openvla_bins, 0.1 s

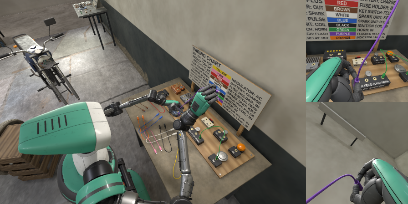R 271 -56 674, 86 -49 13, -20 -57 -80, 0, tips 18 35 106, 19 56 108, 7 45 63, -10 43 56, -22 42 51. L 173 88 1040, 43 89 13, -85 45 -28, 1, tips 18 -35 106, 18 -57 108, 7 -45 63, -10 -42 56, -22 -42 51. Base. Camera 984, -8 -69 -72

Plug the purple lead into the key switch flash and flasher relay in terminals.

134 133 136 134 119 136 0 128 128 128 128 128 128 128 128 128 128 128 128 128 128 128 132 132 135 126 130 132 0 128 128 128 128 128 128 128 128 128 128 128 128 128 128 128 128 128 128
